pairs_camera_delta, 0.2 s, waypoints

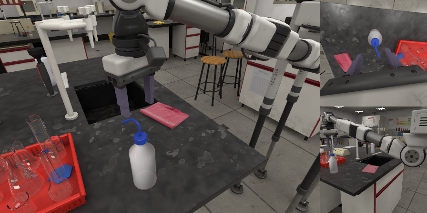R -51 -5 415, 2 84 54, -66 42 -62, 64. Camera 481, -3 -85 -53

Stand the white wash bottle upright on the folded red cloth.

position x=-2 y=+7 z=+0 rotation rx=-0.6 ry=-0.1 rz=+0.1
